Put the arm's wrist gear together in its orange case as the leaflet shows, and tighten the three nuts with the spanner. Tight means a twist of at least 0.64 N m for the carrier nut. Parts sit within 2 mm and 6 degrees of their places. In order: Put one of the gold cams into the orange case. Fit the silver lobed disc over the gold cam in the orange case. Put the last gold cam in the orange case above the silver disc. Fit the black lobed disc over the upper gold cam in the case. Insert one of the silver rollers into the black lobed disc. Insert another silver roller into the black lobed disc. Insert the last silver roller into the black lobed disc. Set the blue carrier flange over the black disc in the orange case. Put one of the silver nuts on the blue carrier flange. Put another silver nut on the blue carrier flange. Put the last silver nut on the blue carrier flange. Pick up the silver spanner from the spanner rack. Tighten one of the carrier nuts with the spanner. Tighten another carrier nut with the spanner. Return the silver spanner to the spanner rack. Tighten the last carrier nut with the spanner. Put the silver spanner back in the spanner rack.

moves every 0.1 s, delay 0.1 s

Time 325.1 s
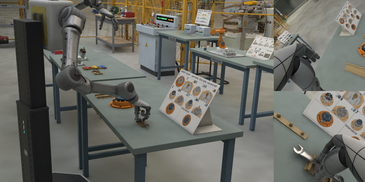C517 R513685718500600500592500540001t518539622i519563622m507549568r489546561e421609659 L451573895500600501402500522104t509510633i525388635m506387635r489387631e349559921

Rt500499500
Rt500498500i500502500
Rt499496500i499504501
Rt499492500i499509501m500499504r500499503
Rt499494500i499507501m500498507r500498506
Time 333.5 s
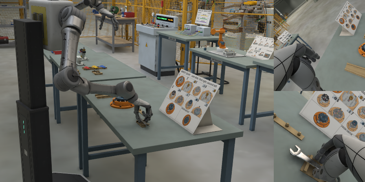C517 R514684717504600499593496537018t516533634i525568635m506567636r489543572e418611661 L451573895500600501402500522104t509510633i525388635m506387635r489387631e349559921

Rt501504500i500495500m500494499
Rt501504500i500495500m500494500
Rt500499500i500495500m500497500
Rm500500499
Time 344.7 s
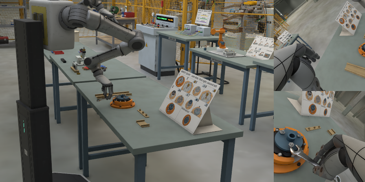C517 R458672786502600497573496431008t516537634i526562635m506561635r489547560e502577775 L450573895500600500402500522104t509510633i525388635m506387635r489387631e349559921

R507499503t501520493
R505499502t501520493
R500499503500506500500t501520493
R495500505501512500500t501520493
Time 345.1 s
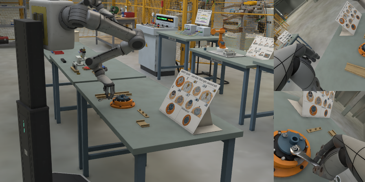C517 R460672788502600496572496430008t516537634i526562635m506561635r489547560e502576775 L450573895500600500402500522104t509510633i525388635m506387635r489387631e349559921

R492500509501518500500t501520493
R491499512500523500500t501520493
R491499515500526500500t501520493
R493500517500528500500t501520493
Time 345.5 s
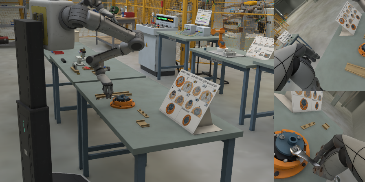C517 R457672793501600496548496412008t516537634i526562635m506561635r489547560e501578775 L450573895500600500402500522104t509510633i525388635m506387635r489387631e349559921

R495500518500529500500t501520493
R497499518500529500500t501520493
R499498518501529501500t501520493
R502499518501529501500t501520493
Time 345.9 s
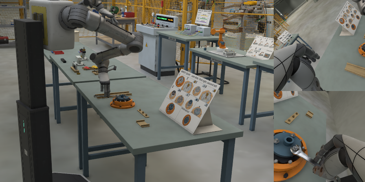C517 R455672801500600496507496400008t516537634i526562635m506561635r489547560e500581773 L450573895500600500402500522104t509510633i525388635m506387635r489387631e349559921

R504500519501529500500t501520493
R505499518500528500500t501520493
R507499516500528500500t501520493
R510499516501529500500t501520493
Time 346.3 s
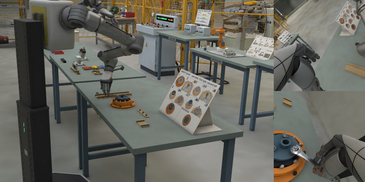C517 R457672810498600496464496407008t516537634i526562635m506561635r489547560e501583770 L450573895500600500402500522104t509510633i525388635m506387635r489387631e349559921

R512500515501529500500t501520493
R514499513501529500500t501520493
R515499512501529500500t501520493
R516499510501529500500t501520493
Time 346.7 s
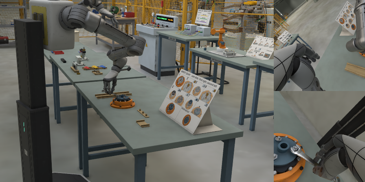C517 R462672817497600498427496431008t516537634i526562635m506561635r489547560e503584764 L450573895500600500402500522104t509510633i525388635m506387635r489387631e349559921

R516499508501527500500t500520493
R515499505501524500500t500520493
R513499503501520500500t500520493
R510499502501515500500t500520493
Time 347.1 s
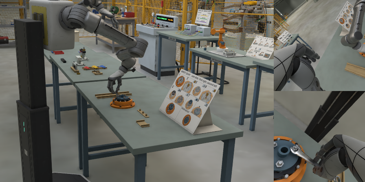C517 R470672821496600499406496467008t516537634i526562635m506561635r489547560e505585755 L450573895500600500402500522104t509510633i525388635m506387635r489387631e349559921

R504500503t500520493i497489496
R500500506500500500500t500519493
R498499510t500520493
R497497511500497500500t500520493e496497517
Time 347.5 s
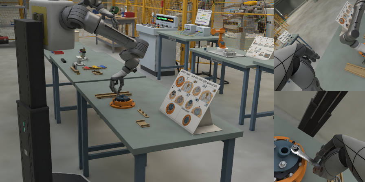C517 R471672823496600499404496473008t516537634i525562635m506561635r489547560e505586757 L450573895500600501402500522104t509510633i525388635m506387635r489387631e349559921

R491494506501489500500t500520493i499490496
R482492500501480500500t500520493
R474495491500470499500t500520493
R470498484500463499500t500520493
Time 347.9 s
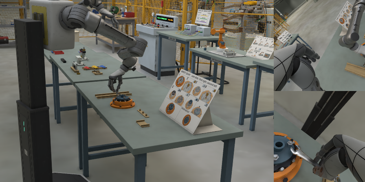C517 R466670825496600500412496453008t516537634i525561635m506560635r489547560e502584765 L450573895500600500402500522104t509510633i525388635m506387635r489387631e348558921

R472498479500460500500t500520493e490498526
R475499474499460500500t500520493e492496523
R478500470499460499500t500520493e493497518
R483500467500459499500t500520493e494497514
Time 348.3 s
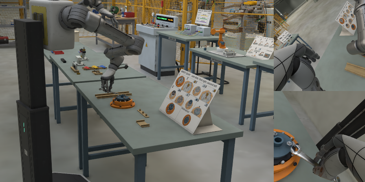C517 R454670816498600498453497412008t516537634i526561635m506560635r489547560e499583773 L450573895500600500402500522104t509510633i525388635m506387635r489387631e349559921

R488499464499459500500t500520493
R493498463499460500500t500520493
R498499463499460500500t500520493
R504500464499460499500t500520493
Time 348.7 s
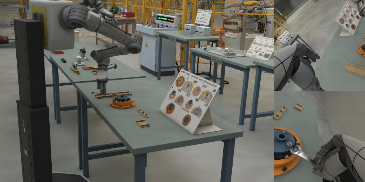C517 R450670801499600497512497401008t516537634i526561635m506560635r489547560e499581776 L450573895500600500402500522104t509510633i525388635m506387635r489387631e349559921

R508501466500462499500t500520493
R511502470500465500500t500520493m500490495
R514503478499472500500t499520493
R514504485499479499500t499520493
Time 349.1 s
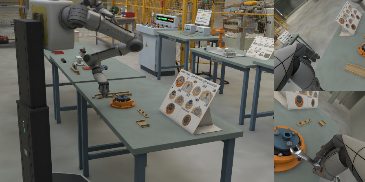C517 R454671788501600497562497422008t516537634i526561635m506561635r489547560e501578776 L450573895500600500402500522104t509510633i525388635m506387635r489387631e349559921

R509502492500488499500t499520493
Rt499520493
R500499498500500500500t499520493
Rt499520493
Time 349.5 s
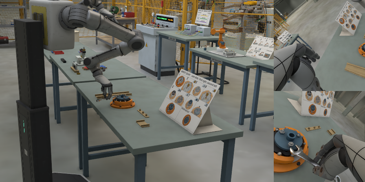C517 R457672786502600497573496432008t516537634i526561635m506561635r489547560e501577776 L450573895500600500402500522104t509510633i525388635m506387635r489387631e349559921

Rt499520493
Rt499520493
R501500499t499520493
R502499501499502500500t499520493
R503499502t499520493
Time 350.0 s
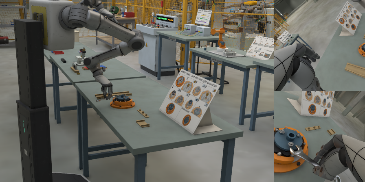C517 R457672786502600496572496431008t516537634i526561635m506561635r489547560e501577776 L450573895500600500402500522104t509510633i525388635m506387635r489387631e349559921

R506500503t499520493
R507500503t499520493
R506499502t499520493
R502499503501504500500t499520493
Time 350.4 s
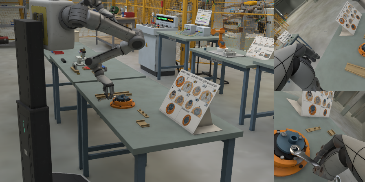C517 R460672788502600496572495431008t516537634i526561635m506561635r489547560e502575776 L450573895500600500402500522104t509510633i525388635m506387635r489387631e349559921

R497500505501510499500t499520493
R493499508500517500500t499520493i498491497
R491499512500522500500t499520493
R491499516500527500500t499520493
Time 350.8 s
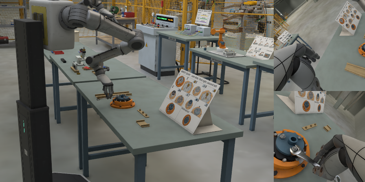C517 R458672792502600496554496416008t516537634i525561635m506561635r489547560e501577776 L450573895500600500402500522104t509510633i525388635m506387635r489387631e349559921

R492500518500530500500t499520493
R495500519500532500500t499520493
R497500520500532500500t499520493
R500499521500532500500t499520493
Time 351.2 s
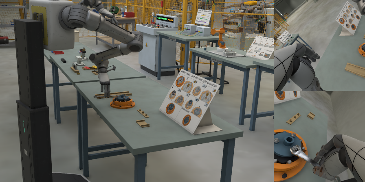C517 R455672802500600495504495400008t516537634i525561635m506561635r489547560e500580775 L450573895500600500402500522104t509510633i525388635m506387635r489387631e349559921

R502499521501532501500t499520493
R505499520501532500500t499520493
R508500519501532500500t499520493
R510500518501532500500t499520493
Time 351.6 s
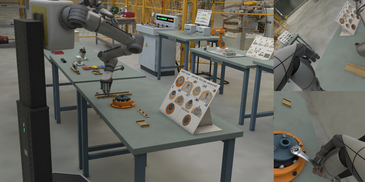C517 R457672810498600496462495408008t516537634i525561635m506561635r489547560e501582771 L450573895500600500402500522104t509510633i525388635m506387635r489387631e349559921

R513499517501532500500t499520493
R515499515501532500500t499520493
R517500513501532500500t499520493
R518500511501531500500t499520493
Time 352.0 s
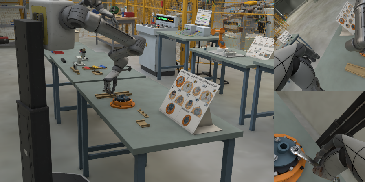C517 R463672817496600497423495436008t516537634i525561636m506561635r489547560e503584764 L450573895500600500402500522104t509510633i525388635m506387635r489387631e349559921

R517499508501529500500t499520493
R516499505501525500500t499520493e506499483
R513499503501520500500t499520493
R508499503501512500500t499520493
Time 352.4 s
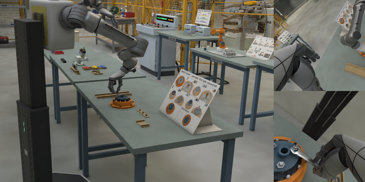C517 R470672821496600499405495470008t516537634i525561636m506561635r489547560e506584756 L450573895500600500402500522104t509510633i525388635m506387635r489387631e348558921

R502499505t499520493
R499499508501499500500t499520493
R499498510t499520493
R495496508500494500500t499520493
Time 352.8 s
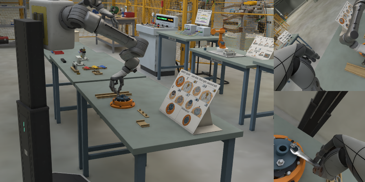C517 R470672824495600500404495472008t516537634i525561636m506561635r489547560e505584758 L450573895500600500402500522104t509510633i525388635m506387635r489387631e348558921

R486493503500484500500t499520493
R477494496500474500500t499520493
R472497488500466499500t498520493e491497528
R471498481500461499500t498520493e490497528
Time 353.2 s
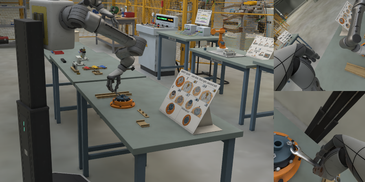C517 R462670823496600498420496441008t516537634i525561636m506561635r489547560e502583767 L450573895500600500402500522104t509510633i525388635m506387635r489387631e349559921

R472498475500459500500t498520493e490498523
R476498471500459500500t498520493e491498519
R481499468499460500500t498520493e493497516
R486500466499460499500t498520493
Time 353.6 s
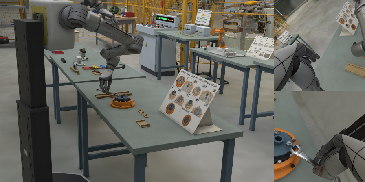C517 R452670812497600497468496405008t516537634i525561636m506561635r489547560e499582775 L450573895500600500402500522104t509510633i525388635m506387635r489387631e349558921

R491500464500459499500t498520493
R496499463500459500500t498520493
R501498463499460500500t498520493
R506500464499461499500t498520493
